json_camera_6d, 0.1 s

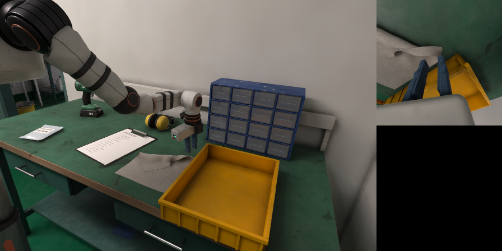R 23 88 927, 4 89 45, 69 -35 63, 28. Camera 1329, 4 -92 -39
{"arm": {"position": [0.023, 0.088, 0.927], "rotation": [-0.719, -0.291, 0.631, 0.694, -0.351, 0.628], "gripper": 0.028}}

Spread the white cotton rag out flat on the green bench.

{"arm": {"position": [0.003, 0.079, 0.916], "rotation": [-0.766, -0.268, 0.585, 0.642, -0.360, 0.676], "gripper": 0.031}}
